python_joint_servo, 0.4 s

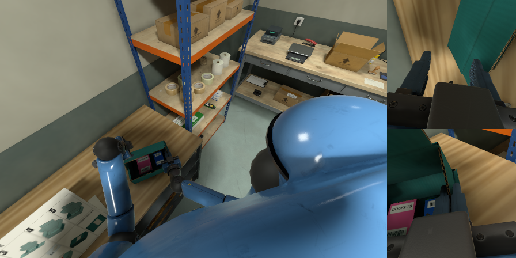R joints -35 -15 96 -74 -42 86, 500 -99 120, 95 -13 -29, -14 -99 -3, 6. L joints -20 12 121 -6 -104 -73, 530 71 273, 48 -8 -88, -88 -1 -48, 62. Torso joints 823. Base. Camera 93 -37 880, 51 -30 -81, -51 -86 0
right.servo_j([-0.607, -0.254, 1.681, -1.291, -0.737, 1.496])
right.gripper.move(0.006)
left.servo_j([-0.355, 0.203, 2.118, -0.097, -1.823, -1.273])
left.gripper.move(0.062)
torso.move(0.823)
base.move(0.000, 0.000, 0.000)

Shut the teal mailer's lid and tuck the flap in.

right.servo_j([-0.610, -0.252, 1.680, -1.289, -0.740, 1.493])
right.gripper.move(0.000)
left.servo_j([-0.465, 0.180, 2.066, -0.158, -1.813, -1.282])
